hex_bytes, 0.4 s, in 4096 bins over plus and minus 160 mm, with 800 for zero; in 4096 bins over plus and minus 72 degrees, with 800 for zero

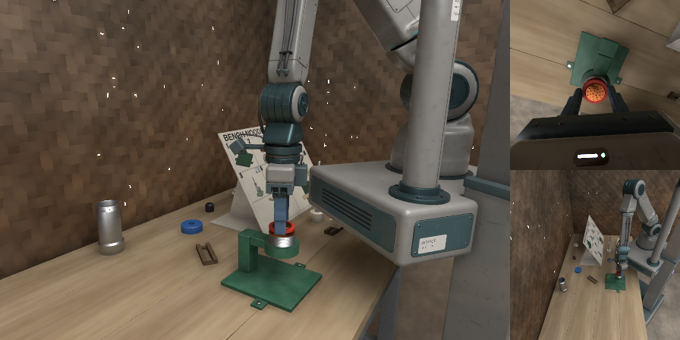R 52 255 618, 1 100 0, 18 0 98, 49. Base. Camera 390, 0 24 97, 100 0 0

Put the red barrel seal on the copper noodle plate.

8007FE832800800800A57800800800
